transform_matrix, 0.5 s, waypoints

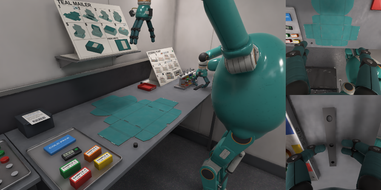R 317 -246 8, 0 -2 -100, -100 6 0, 36, tips 0 -27 129, 12 26 130, -12 26 131. L 396 378 398, 1 1 -100, 0 -100 -1, 126, tips 0 75 145, 12 -74 147, -12 -74 147. Base. Camera -129 1036 461, 58 -72 -38, -78 -63 0
right matrix: -0.056 -0.998 0.001 0.317 -0.998 0.056 -0.019 -0.246 0.019 -0.002 -1.000 0.008; gripper: 0.036; thumb: 0.000 -0.027 0.129; index: 0.012 0.026 0.130; middle: -0.012 0.026 0.131
left matrix: 1.000 0.001 0.006 0.396 0.001 -1.000 0.005 0.378 0.006 -0.005 -1.000 0.398; gripper: 0.126; thumb: 0.000 0.075 0.145; index: 0.012 -0.074 0.147; middle: -0.012 -0.074 0.147
base: 0.000 0.000 0.000

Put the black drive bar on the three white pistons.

right matrix: -0.056 -0.998 0.003 0.317 -0.998 0.056 -0.019 -0.246 0.019 -0.004 -1.000 0.001; gripper: 0.022; thumb: 0.000 -0.021 0.130; index: 0.012 0.017 0.130; middle: -0.012 0.017 0.130
left matrix: 1.000 0.001 0.006 0.395 0.001 -1.000 0.005 0.378 0.006 -0.005 -1.000 0.398
